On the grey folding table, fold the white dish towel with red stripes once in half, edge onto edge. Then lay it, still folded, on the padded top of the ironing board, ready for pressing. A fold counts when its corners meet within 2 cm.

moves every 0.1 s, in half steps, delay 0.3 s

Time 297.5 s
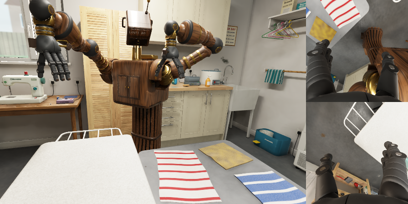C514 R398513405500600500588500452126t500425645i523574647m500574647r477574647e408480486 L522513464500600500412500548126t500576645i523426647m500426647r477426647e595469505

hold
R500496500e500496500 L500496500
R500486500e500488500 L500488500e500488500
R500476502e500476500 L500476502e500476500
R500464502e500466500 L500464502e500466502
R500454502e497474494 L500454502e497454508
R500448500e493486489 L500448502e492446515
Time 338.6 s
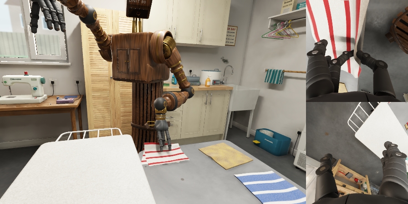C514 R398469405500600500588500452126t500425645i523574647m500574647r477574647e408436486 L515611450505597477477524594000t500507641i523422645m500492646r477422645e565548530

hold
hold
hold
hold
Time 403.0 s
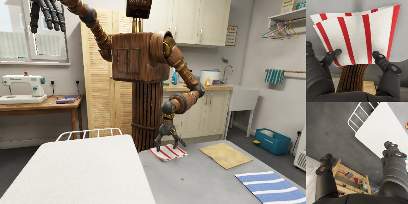C514 R398469405500600500588500452126t500425645i523574647m500574647r477574647e408435486 L522613445502600500404502472079t500550645i523398629m500452646r477397629e577542509

hold
Lt500499500
Lm500499501
hold
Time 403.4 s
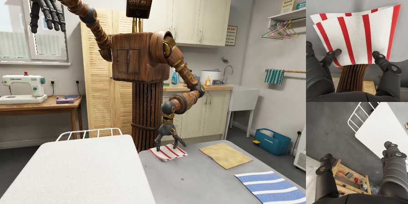C514 R398469405500600500588500452126t500425645i523574647m500574647r477574647e408435486 L522613445502600500404502472079t500550645i523398629m500452646r477397629e577542509

hold
hold
hold
hold
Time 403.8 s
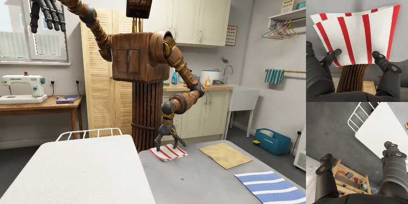C514 R398469405500600500588500452126t500425645i523574647m500574647r477574647e408435486 L522613445502600500404502472079t500549645i523398629m500452647r477397629e577542509

hold
L504506497
L508506481
L514506466
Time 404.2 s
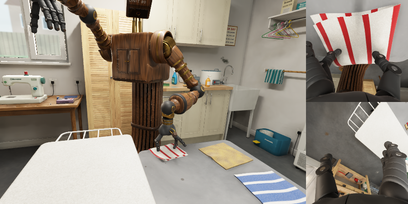C514 R398469405500600500588500452126t500425645i523574647m500574647r477574647e408435486 L522613445502600500404502472079t500549645i523398629m500452647r477397629e577542509

L518506456
R502500498 L518506450m500500499
L518504450502500500500
R502502496 L519504448
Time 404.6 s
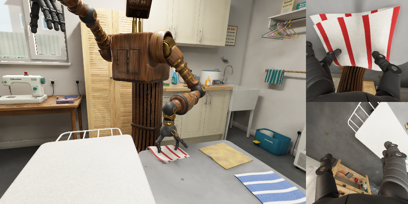C514 R398469405500600500588500452126t500425645i523574647m500574647r477574647e408435486 L524613441502600500404502472079t500549645i523398629m500452647r477397629e577542506

L519504448
L520504450500504500500
L522504452500510500500
L522504450498516498500t500501500m500501501
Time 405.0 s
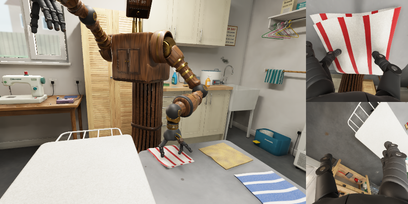C514 R398469405500600500588500452126t500425645i523574647m500574647r477574647e407437486 L527613430501600502404502472079t500549645i523398629m500452646r477397629e578540497

L520504450498520498500
L520504454500520498500
L517506460500518500500
L514506468500514500500
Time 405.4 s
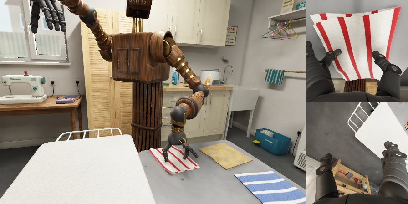C514 R398469405500600500588500452126t500425645i523574647m500574647r477574647e408436486 L532613420501600501402502481079t500549645i523398629m500452646r477397629e577539491

hold
L505506495t500499500
R500500498
Lm500499500
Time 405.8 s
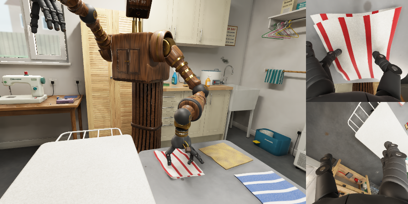C514 R398469405500600500588500452126t500425645i523574647m500574647r477574647e408435487 L535613412502600501400502492079t500550645i523398629m500453647r477397629e575539485

hold
L502506498500506500500t500499501
L501506496500516500500
L501506494500524500500
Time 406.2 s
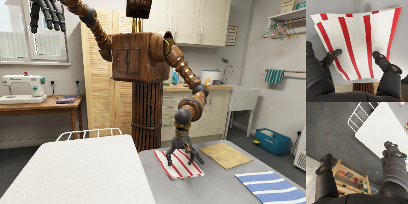C514 R398469405500600500588500452126t500425645i523574647m500574647r477574647e408436486 L535613412502600501400502492079t500550645i523398629m500453647r477397629e575539485

L499506492500530500500
L499506492500534500500t500499500
L499506492500534500500
L499506492500534500500
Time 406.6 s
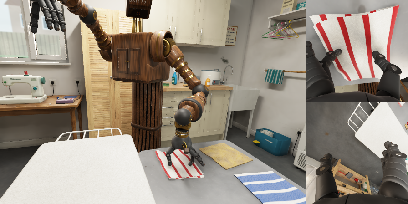C514 R398469405500600500588500452126t500425645i523574647m500574647r477574647e408436486 L535613411502600501400502506079t500549645i523398629m500453646r477397629e574539485

L499506490500536500500
L499506490498536500500m500500501
L499506492498534500500t500501500
L499506492500534500500
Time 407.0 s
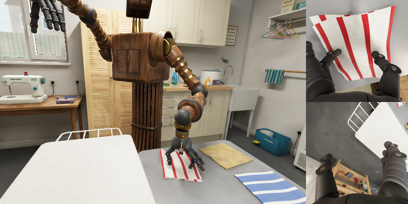C514 R398469405500600500588500452126t500425645i523574647m500574647r477574647e408436486 L535613409501600500405501531078t500548645i523398629m500452646r477397629e573540484

L499506492500534500500
L497506492500536500500
L497506492500536500500
L499506494500534500500
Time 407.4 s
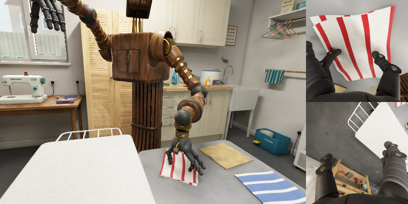C514 R398469405500600500588500452126t500425645i523574647m500574647r477574647e408436486 L534613407501600499416502554078t500548645i523398629m500452647r477397629e572540483

L499506494500534500500
L499504494500536500500t500501500
L499506494500536500500
L499506494500534500500
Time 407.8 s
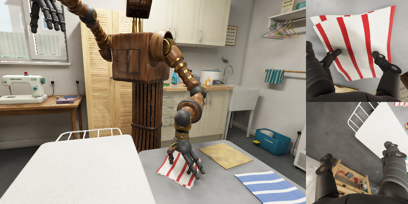C514 R398469405500600500588500452126t500425645i523574647m500574647r477574647e408436486 L534613405501600498432502573078t500549645i523398629m500452647r477397629e571541482

L499506494502534500500
L499506494502534500500
L499506496500536500500m500500499
L499506496500536500500
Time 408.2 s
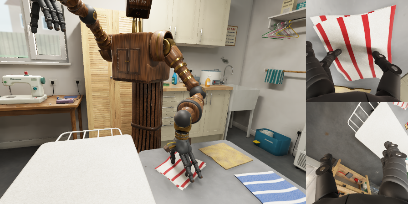C514 R398469405500600500588500452126t500425645i523574647m500574647r477574647e408436486 L533613404501600498453502588079t500549645i523398629m500453647r477397629e570541481

L499506494500534500500
L499506494500532500500t500500501m500499500
L499506496500530500500
L499506496500524500500
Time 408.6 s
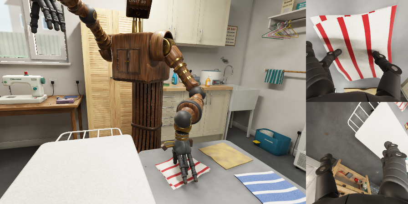C514 R398469405500600500588500452126t500425645i523574647m500574647r477574647e408436486 L533613402500600498477502597079t500549645i523398629m500453646r477397629e569542480

hold
Lt500499500m500498501
hold
Lt500498500
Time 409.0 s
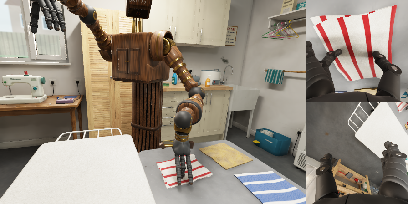C514 R398469405500600500588500452126t500425645i523574647m500574647r477574647e408436486 L532613401500600499496501600079t500550645i523398629m500453646r477397629e567542479

hold
R500498498e500496500 L502504500
R500486498e500484500 L502492500e498488502
R502468498e500468500 L502476500e498472502
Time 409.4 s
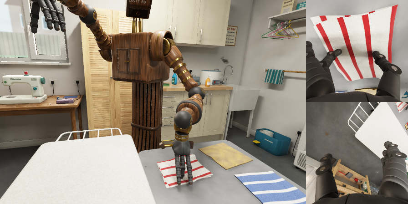C514 R398469405500600500588500452126t500425645i523574647m500574647r477574647e408436486 L532613401500600498496502600079t500550645i523398629m500453647r477397629e567542479

R502456500e500462498 L500460500e500460502
R499454504e498462498 L500454502t500501500m500501500e500458500
R499462504e500458500 L500460502e498462502
R500478500e502470502 L500478500e498476502
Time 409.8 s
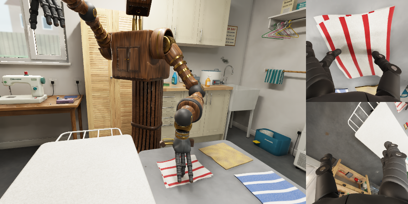C514 R398464405500600500588500452126t500425645i523574647m500574647r477574647e408432486 L533609401500600499496501600079t500549645i523398629m500452647r477397629e567539480

R500494498
L500500500
hold
hold
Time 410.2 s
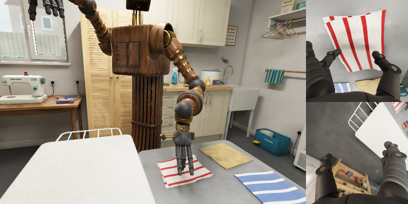C514 R398457405500600500588500452126t500425645i523574647m500574647r477574647e408424486 L532603401500600498496502600079t500549645i523398629m500452647r477397629e567531480

hold
hold
L500496500500486500500t500496500m500504500
L498492498500470502500
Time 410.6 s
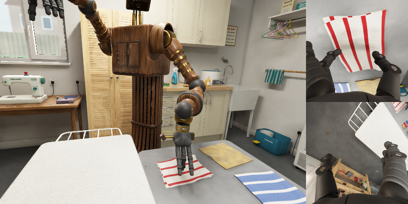C514 R398458405500600500588500452126t500425645i523574647m500574647r477574647e408424486 L532603401500600498496502600079t500549645i523398629m500452647r477397629e567531480

L497492496498464504500m500504500
L495496495498464504500t500497500m500503500
L493500495498464504500
L491500495498464504500t500502500
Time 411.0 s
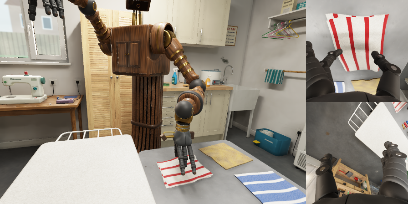C514 R398458405500600500588500452126t500425645i523574647m500574647r477574647e408424486 L532601401499600498482502598074t500547645i523398629m500455647r477397629e568531480

L491498493498464504500t500496500i500502502m500509499r500502502
L489498491498462504500t500499500i500499500m500501500r500500501
L489500491498462504500t500493499i500501501m500509499r500502501
L489500489498464504500t500500499i500500499m500496500r500500499
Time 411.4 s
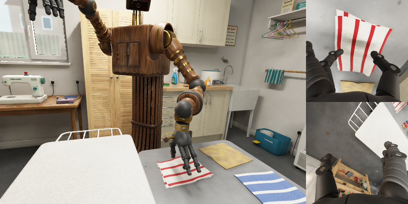C514 R398458405500600500588500452126t500425645i523574647m500574647r477574647e408424486 L531601400497600496455503590070t500546645i523398629m500458647r477397629e567531479

L487500488496464503500t500501500i500499499r500498498
L487502490496464503500t500502500r500496496
L487504490496464501500r500496496
L489504491496464501500r500496496
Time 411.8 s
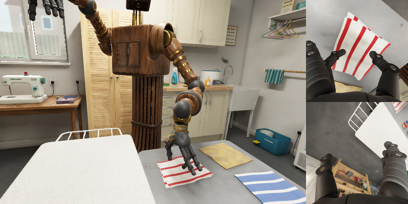C514 R398458405500600500588500452126t500425645i523574647m500574647r477574647e408424486 L528601397496600493432503573063t500542645i523401632m500462647r477401633e565532479

L489506491496464501500r500496496
L489508491496464501500r500496496
L489508491496464501500
L489510493496464501500
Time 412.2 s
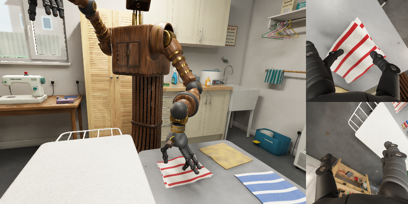C514 R398458405500600500588500452126t500425645i523574647m500574647r477574647e408424486 L526602395497599489414504552068t500543645i523398630m500458647r477401632e562534479

L491514495496464501500
L495514495496464499500
L496514498494464499500
L496514499494464499500
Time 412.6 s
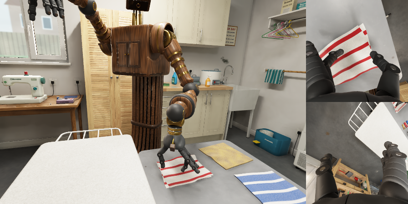C514 R398458405500600500588500452126t500425645i523574647m500574647r477574647e408424486 L523605393500599485403504526068t500543645i523398630m500458647r477401632e558537479

L498516502498464500500r500496496
L498514500500464500500
L500514500500464500500
L500512500498466500500
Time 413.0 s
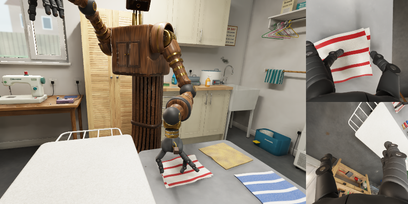C514 R398458405500600500588500452126t500425645i523574647m500574647r477574647e408424486 L522608392504598483400504498068t500543645i523398630m500458647r477401632e554539480

L500508500498480500500r500496496
L500506500500494500500
hold
Lr500496496
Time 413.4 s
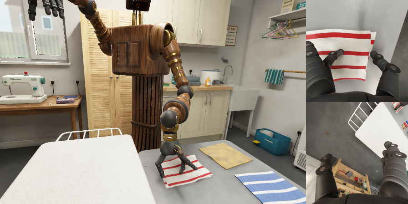C514 R398458405500600500588500452126t500425645i523574647m500574647r477574647e408424486 L522611392509598484404504473068t500543645i523398630m500458647r477401633e550540480

hold
hold
L498502500r500496496
L492504499500500498500
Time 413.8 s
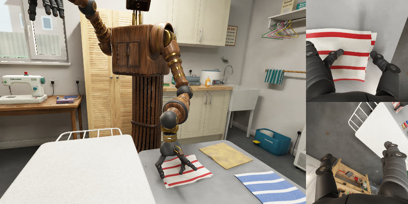C514 R398458405500600500588500452126t500425645i523574647m500574647r477574647e408424486 L523612392509598484404504472068t500543645i523398630m500458647r477402633e549541479

L492506499
L496506499
Lr500496496
Lt500503501
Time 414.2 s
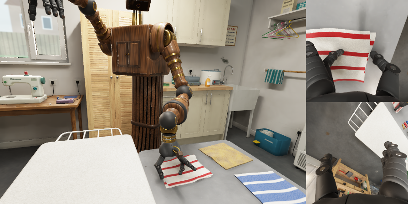C514 R398457405500600500588500452126t500425645i523574647m500574647r477574647e408424486 L521613392509598484404505472067t500543645i523398630m500458647r477402633e548541479

hold
L500504500
Lr500496496
hold
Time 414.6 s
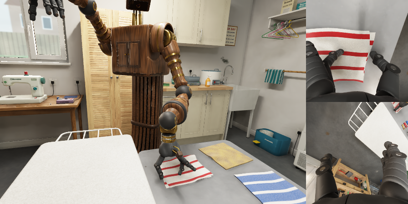C514 R398457405500600500588500452126t500425645i523574647m500574647r477574647e408424486 L521613392509598484404504472067t500543645i523398630m500458647r477402633e548541479

L500504500t500503501
hold
Lt500504501r500496496
R502500498 L504504501500498500500t500505500
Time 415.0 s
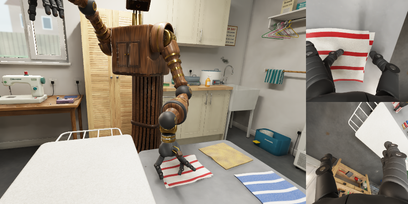C514 R398457405500600500588500452126t500425645i523574647m500574647r477574647e408424486 L521612391509598484404504472066t500542645i523398630m500458647r477402634e547541479

R502500498
L502504500502498500500
Lr500496497
hold
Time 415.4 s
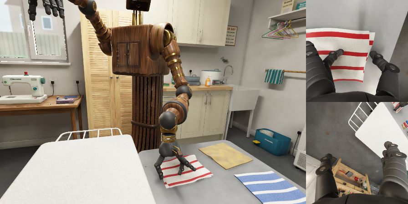C514 R398457405500600500588500452126t500425645i523574647m500574647r477574647e408424486 L521613391508598484404503471068t500543645i523398630m500458647r477403634e548541479

hold
L500504500500500500500t500496500i500499499m500505500r500496496
L500504500498502502500
Lt500495500m500505500
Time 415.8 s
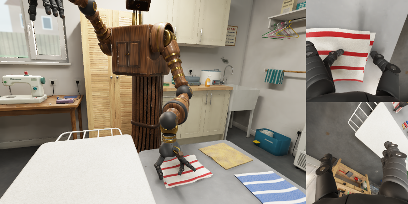C514 R398457405500600500588500452126t500425645i523574647m500574647r477574647e408424486 L521613391508599485404503471069t500545645i523398630m500458647r477401632e548541479

Lt500495500m500505500
L502502502t500495500m500505500
Lt500495500m500505500
Lt500495500m500505500
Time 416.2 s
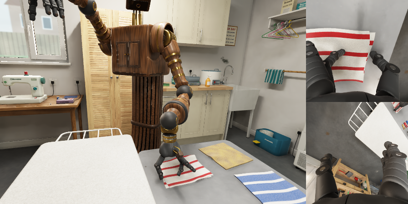C514 R398457405500600500588500452126t500425645i523574647m500574647r477574647e408424486 L521613391506598483404501472062t500542645i523399631m500462647r477401633e549541479

Lt500495500m500505500
L502504502t500495500m500505500
Lt500495500m500505500
Lt500495500m500505500
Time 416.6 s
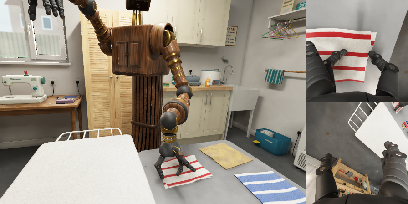C514 R398457405500600500588500452126t500425645i523574647m500574647r477574647e408424486 L521613391506598483404502472054t500539645i523399631m500467647r477401633e549541480

L504504502t500495500m500505500
Lt500495500m500505500
R500500498 Lt500495500m500505500
Lt500495500m500506500
